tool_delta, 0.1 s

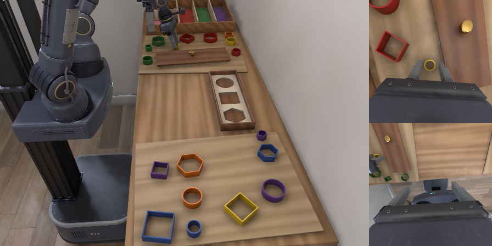R -128 462 1074, 0 100 0, 6 0 -100, 110. L -54 710 1379, 29 95 -6, -20 0 -98, 44. Base. Camera 750, -1 67 74, 100 1 0

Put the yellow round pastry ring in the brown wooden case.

R500500500500500500500 L498500504501500500480 B500500500
